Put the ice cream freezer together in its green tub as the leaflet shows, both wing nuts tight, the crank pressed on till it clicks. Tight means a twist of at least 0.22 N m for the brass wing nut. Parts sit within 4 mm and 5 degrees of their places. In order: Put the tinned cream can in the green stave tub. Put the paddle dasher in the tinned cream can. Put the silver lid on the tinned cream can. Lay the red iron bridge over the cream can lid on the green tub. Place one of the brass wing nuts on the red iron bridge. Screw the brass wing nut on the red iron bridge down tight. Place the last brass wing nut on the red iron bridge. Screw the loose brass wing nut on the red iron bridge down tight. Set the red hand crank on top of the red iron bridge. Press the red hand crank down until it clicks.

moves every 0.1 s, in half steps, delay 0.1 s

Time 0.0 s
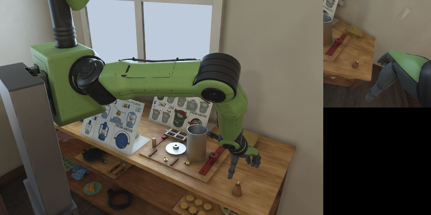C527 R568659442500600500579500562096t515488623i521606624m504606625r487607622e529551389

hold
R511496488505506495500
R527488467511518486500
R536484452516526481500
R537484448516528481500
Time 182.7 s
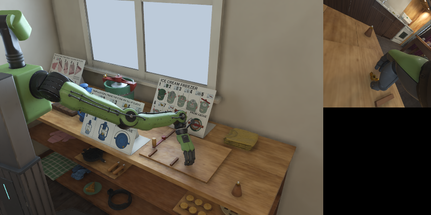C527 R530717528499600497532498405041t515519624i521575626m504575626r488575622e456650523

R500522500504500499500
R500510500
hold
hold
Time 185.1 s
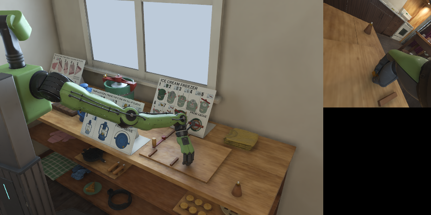C527 R530717528500600500526500403007t515534624i521555625m504557626r488550622e456650525

R506420542507504506500
R506436562509484506500
R506456571509470506500
R506468573509464506500
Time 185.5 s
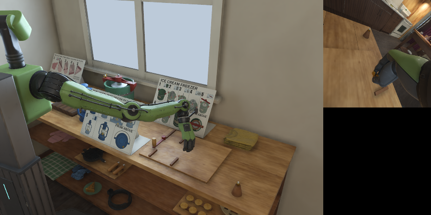C527 R531702538497600504527505404007t515533624i521555625m504557625r488550622e459644527

R504474568509462506500
R502476568507462504500
R501480567508462502500
R498482569506460501500
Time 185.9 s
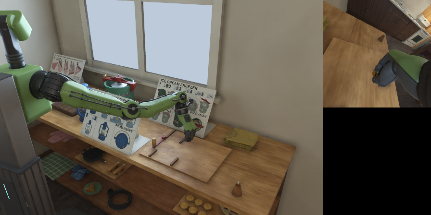C527 R531697552491599508551512415007t515534624i521555625m504556625r488550622e458644531

R499482567506460501500
R497482567506462501500
R495482566506462501500
R492482568504462501500
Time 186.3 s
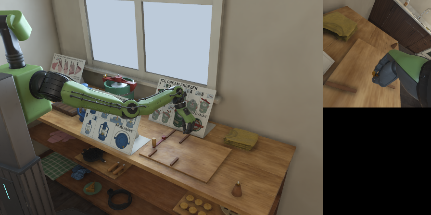C527 R530693566487599509573515433007t515534624i521555625m504556625r488550622e457644535

R490484567504462501500
R488482567502462498500
R486482569502460498500
R484484568502460498500
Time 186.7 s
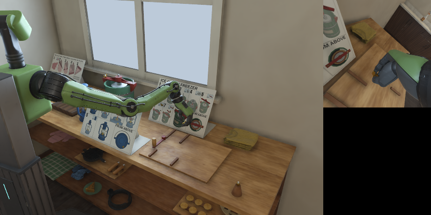C527 R527689580485599507589516457007t515534624i521555625m504556625r488550622e455644540

R483482572503462496500
R479480571503462496500
R477482573503462496500
R475482574503462496500
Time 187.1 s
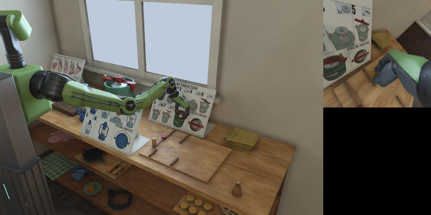C527 R523686595485599504598515484007t515534624i521555625m504556625r488550622e452645545

R470480578501462496500
R466478577501462496500
R464478578501462496500
R459476581501462496500
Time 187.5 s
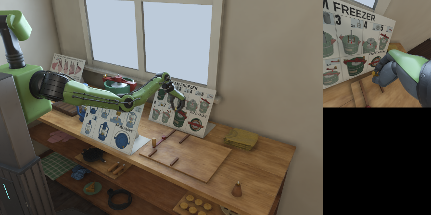C527 R517681610487599501598512512007t515534624i521555625m504556625r488550622e449644552

R454476585501462496500
R448474587501460494500
R443474588501462496500
R437474587503462496500
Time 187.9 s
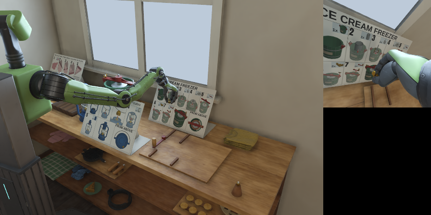C527 R506676628491600498591509540007t515534624i521555625m504556625r488550622e444642561

R433472586503464496500
R429472586503464496500
R428468585502466498500
R424470581500468498500
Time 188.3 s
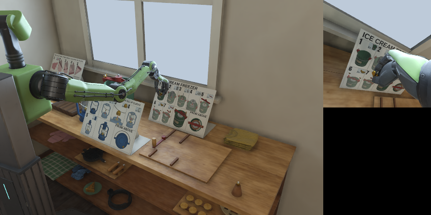C527 R492671645494600498578506563007t515534624i521555625m504556625r488550622e437638570

R421470576500468498500
R418470573502470498500
R416468573502472498500
R415470568502472498500
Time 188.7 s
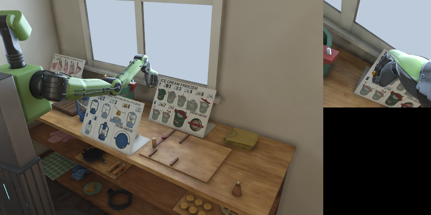C527 R476664661496600497562505579007t515534624i521555625m504556625r488550622e430632579

R411468566503472496500
R410468563503474496500
R410468559505474497500
R423472550503478496500
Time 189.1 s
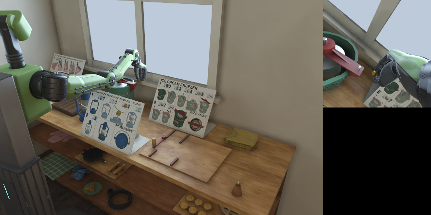C527 R457658674498600499545502589007t515534624i521555625m504556625r488550622e421626586

R437478538502484498500
R461486523502490498500
hold
hold
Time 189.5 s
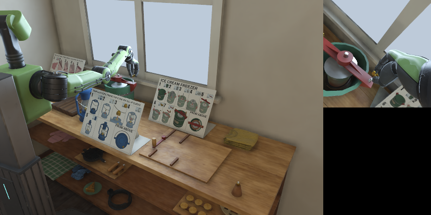C527 R446654681500600500535500594007t515534624i521555625m504556625r488550622e415620590

R500500500
hold
hold
R500508500
R502518498
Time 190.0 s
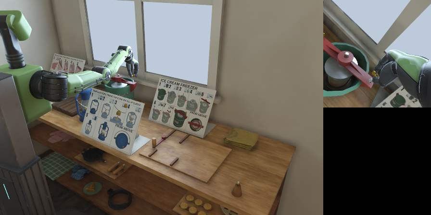C527 R446654681500600500535500594007t515534624i521555625m504556625r488550622e415621590

R505524497
R504522499
R500516500
R498512500
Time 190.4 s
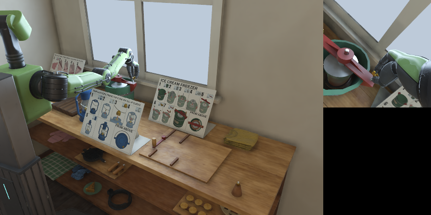C527 R447658680500600500535500594007t515534624i521555625m504556625r488550622e415623590

R500508500
R502504498
R502502500
R500504502
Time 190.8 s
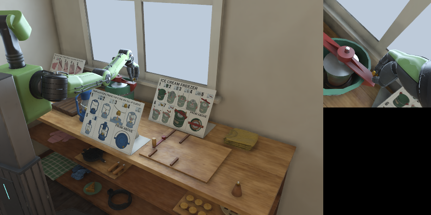C527 R447660680500600500535500594007t515534624i521555625m504556625r488550622e415624589

hold
R496502501
R496502499
R499504496
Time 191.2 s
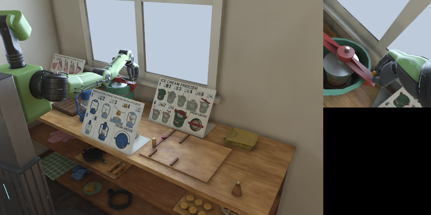C527 R447661681500600500535500594007t515534624i521555625m504556625r488550622e415624589

hold
R500504500
R500504500
hold
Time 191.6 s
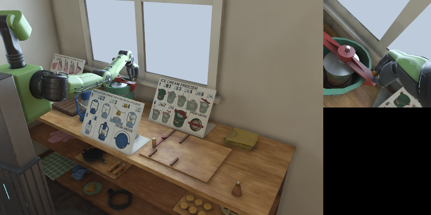C527 R447661680500600500535500594007t515534624i521555625m503557625r488550622e415625589

hold
R500500500
hold
R500504500
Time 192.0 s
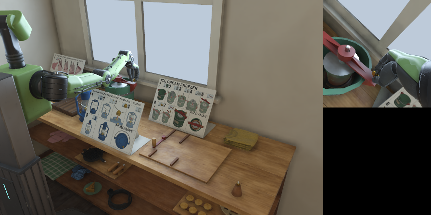C527 R447662680500600500535500594007t515534624i521555625m503557625r488550622e415625589

R500510500
R500512500
R500510500
R500508500
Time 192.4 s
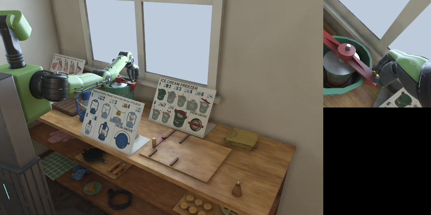C527 R447663680500600500535500594007t515534624i521555625m503557625r488550622e415625589

R498506500
hold
hold
Rt502510497i499494498m501495498
Rt500502500i500499500m500499500
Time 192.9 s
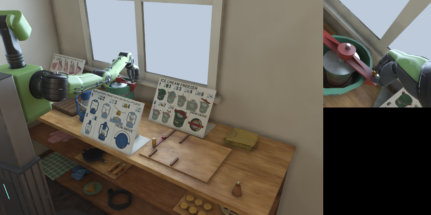C527 R447664681500600501535499594008t514533624i521556626m504557626r488550622e415625589

Rt500499500i500501500m500501500r500501500
Rt500498500i500502500m500502500r500503500
Rt500497500i500504500m500504500r500504500
R500506500t500495500i500507500m500507500r500508500
Rt500487500i500517499m500511499r500523501
Rt501490500i500516500m500515500r500520500
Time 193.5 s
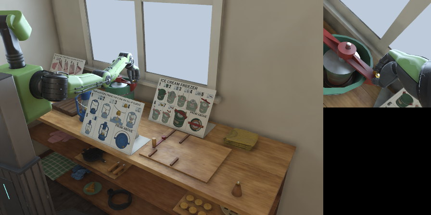C527 R447665681500600500535500594018t514529624i521561625m503563625r488556622e415625589

Rm500510500r500514499
Ri500503500
R500498498t500499500
hold
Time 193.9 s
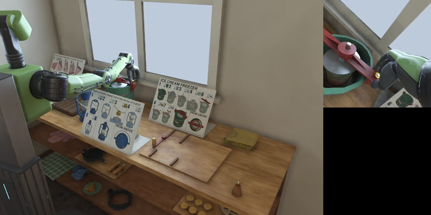C527 R447665681500600500535500594039t515520624i521575625m503574625r487574621e415625589

hold
Rm501500500
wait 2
R500474502
R500452502
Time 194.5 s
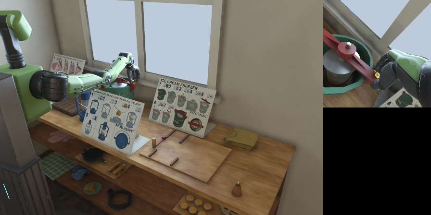C527 R447664680500600500535500594040t515519624i521574625m504574625r487574621e415626589

R498460500
R498486498
R500500500
hold
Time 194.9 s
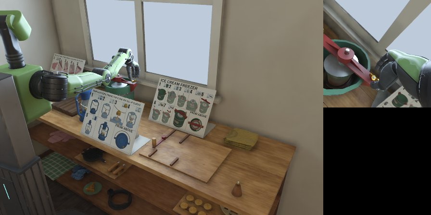C527 R447658680500600500535500594040t515519624i521574625m504574625r487574621e415623589

hold
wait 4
R500500498
hold
hold
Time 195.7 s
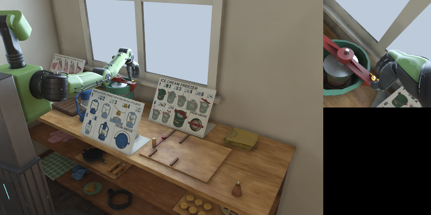C527 R447658680500600500535500594040t515519624i521574625m504574625r487574621e415623589

hold
Rt500499501i500502501m500499500
Rt500493502i499509502m500491497r500495498
Rt500482501i497519501m500478480r501479487
Rt500474499i495523499m501471460r502467467
Rt500475497i495522497m502479455r502472451
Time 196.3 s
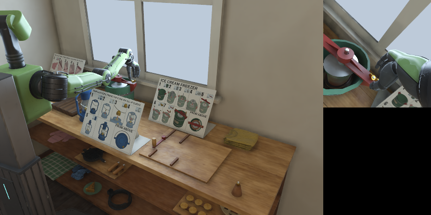C527 R447658680500600500535500594046t515513626i520583627m504564620r488567618e415623589

Rr502487459
Rm501498490r501497480
Rm500500496r500501493
hold
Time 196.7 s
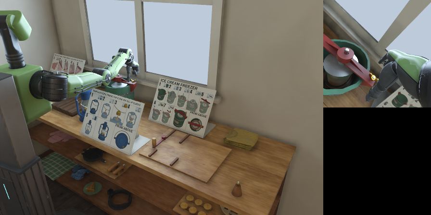C527 R447658680500600500535500594071t515488623i516605624m506543576r490540569e415623589

R495498495t500513501i499492501
R485498485500498500500t500517502i499489502
R473500472500496500500t500515501i500488501
R469498463500496500500t500512500i500488500
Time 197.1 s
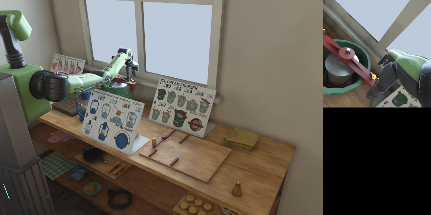C527 R446658679500600500534500594058t515498624i515598625m506543574r490540566e415627589

R474498468t500511500i500489500
R487500483498498502500t500513500i500489500
R495510497t500511500i500488500
R500526502t500500499i500499500
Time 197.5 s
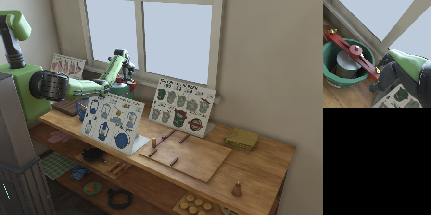C527 R441658673500600500532500595036t515512625i515584626m506543574r490540566e412637586

R501530506t501505499i501494499m500500499r500500498
R501516515t500502500i500496500m501500500r500500499
R506508522t500503500m500500501
R512504523t500502500i500498500m500500501
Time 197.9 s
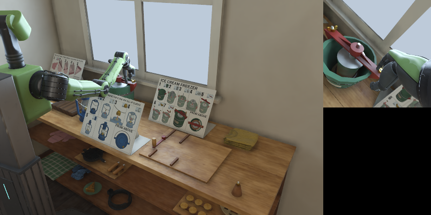C527 R441662674500600500532500595025t515518624i516573625m506543574r490540565e412637586

R519504518500502500500t500501500i500503500r500500501
R522500513500504500500i500505500
R519490506500504500500i499507501
R512474502i499506501
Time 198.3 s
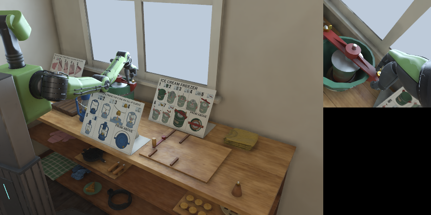C527 R444662678500600499533501594022t515520624i516570625m506543575r490540566e413631588

R509470484502504500500
R512480451502506500500i499503500
R510508443500506500500i499500500
R504528468i500498500
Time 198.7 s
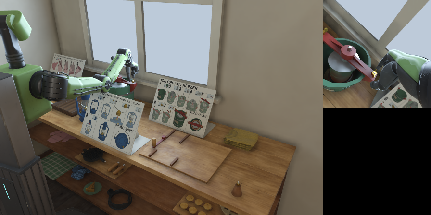C527 R446657674500600500536500593025t515520624i515576626m506543575r490540566e415634586

R495530493
R484518501498496500500
R477504501500494500500
R476500505500494500500
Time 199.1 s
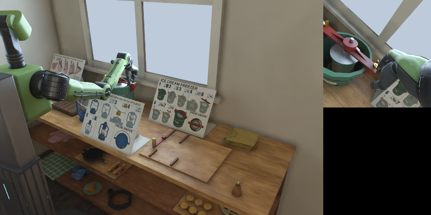C527 R446662670500600500537500593024t515520624i515575626m506543575r490540566e414641583

R477500512500494502500i501498500
R478500520498494500500
R481500523
R486502528500496500500i502498500
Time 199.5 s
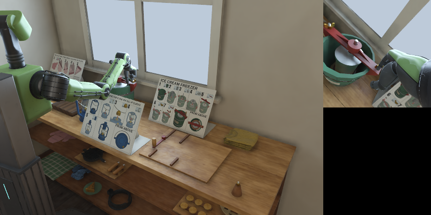C527 R443662671500600500534500594024t515520624i514574625m506543575r490540566e413640584

R494502527
R505502526500500500500i501503500
R516502520500502500500i500505500
R522502513500504500500
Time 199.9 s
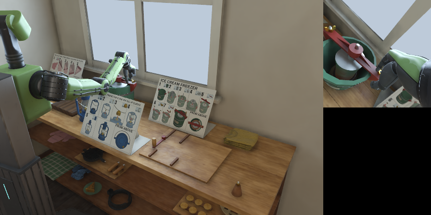C527 R442662676500600500532500595021t515520624i516569625m506543575r490540566e412634587

R522492504500504500500i499507501
R514474501
R509470484500504500500t500499500i499505501
R510480453500506500500i498503500
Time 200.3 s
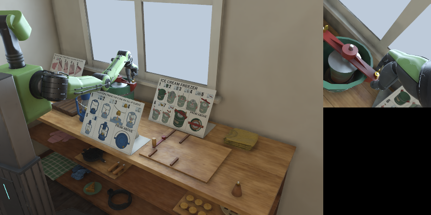C527 R445660678500600499534501594024t515520624i516575625m506543575r490540566e414629588

R507508444500506500500i499500500
R502528468i500498500
R493532493i500497500
R484518501498496500500
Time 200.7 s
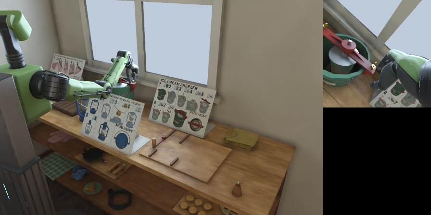C527 R447660669500600500538500593025t515519624i515576626m506543575r490540566e415640584

R477504503500494500500
R476500505500494500500
R477500512500494500500
R478500518500494500500
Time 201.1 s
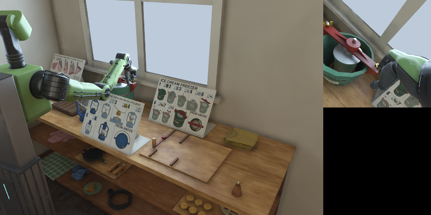C527 R444662670500600500535500594025t515519624i514576626m506543575r490540566e413642583

R483500525i502497499
R488500528500496500500
R496502528i502500500
R507502526500500500500i501503501
